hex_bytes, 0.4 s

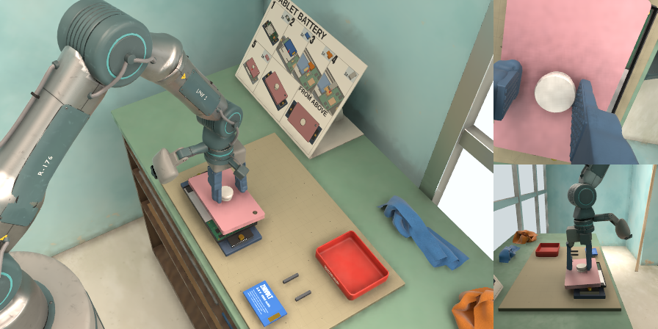R -75 1013 792, -5 100 -9, -87 -9 -49, 52. Base. Camera 1885, 0 75 66, 100 1 0

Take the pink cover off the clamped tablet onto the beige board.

7FB7F87FE7E37F27FEB06800800800
